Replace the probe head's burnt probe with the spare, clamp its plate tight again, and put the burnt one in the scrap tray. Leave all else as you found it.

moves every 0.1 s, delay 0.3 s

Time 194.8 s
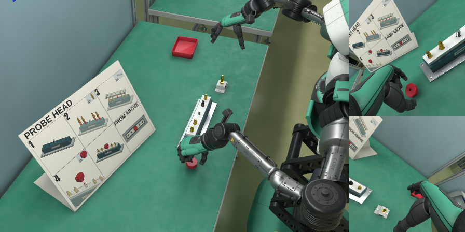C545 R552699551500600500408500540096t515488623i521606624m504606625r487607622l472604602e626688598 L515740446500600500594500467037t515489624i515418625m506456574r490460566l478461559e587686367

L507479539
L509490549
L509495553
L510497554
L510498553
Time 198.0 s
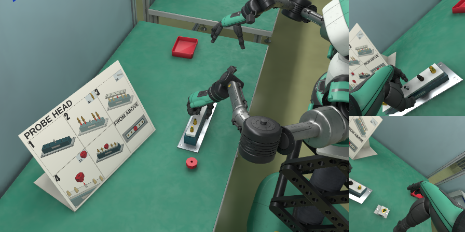C545 R552699551500600500408500540096t515488623i521606624m504606625r487607622l472604602e626688598 L523739495500600500594500466029t515484624i515423625m506456575r490460566l479461560e553669403

Lt500496500i500505500
Lt500496500i500505500
Lt500496500i500505500
Lt500497499i500503499
Lt500489497i501511497m500500497r500500498l500500498
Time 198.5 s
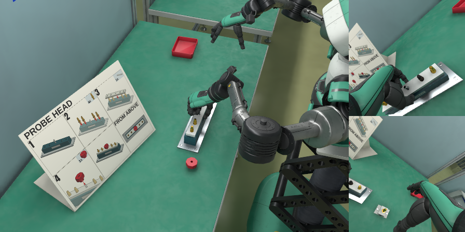C545 R552699551500600500408500540096t515488623i521606624m504606625r487607622l472604602e626688598 L523739495500600500594500466020t515478624i515430625m506456575r490460566l479461560e553669403

Lt501481495i502518494r500500497l501500497
Lt502479495i503520494m500500497r500500497
Li503521494m500500497r500500497l501499497
Lt502479494m500500497r500500497
Lm500500497r500500497l500500498
Lm500500497r500500497l500500498
hold
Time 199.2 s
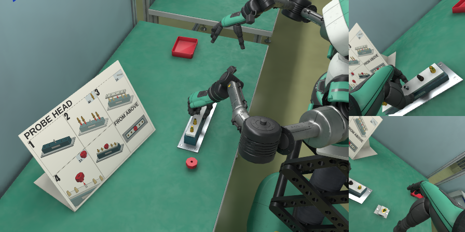C545 R552699551500600500408500540096t515488623i521606624m504606625r487607622l472604602e626688598 L523739495500600500594500466017t515476624i515433625m507456570r490460562l479460556e553669403

Lm500500497r500499497l500499498
L500498500
L500497500m500500497l500499498
L500496500m500499498r500499498
L501495500
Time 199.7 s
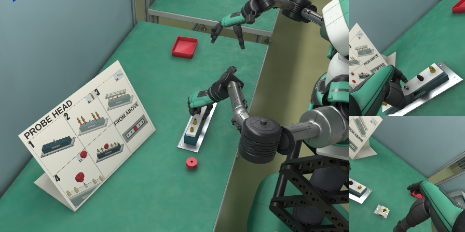C545 R552699551500600500408500540096t515488623i521606624m504606625r487607622l472604602e626688598 L523739495500600500594500466016t515475624i515432625m507456566r490459558l479460553e553669403

L501494500
L500493500t501480494r499499499l500499500
L500493500
L500492500
L501492500
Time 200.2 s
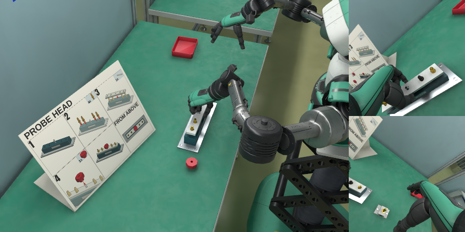C545 R552699551500600500408500540096t515488623i521606624m504606625r487607622l472604602e626688598 L524737495500600500594500466017t515475624i515432625m507455563r490458556l478459551e553669403

L500493500
L500494500
L500494500
L500493500
L500493500
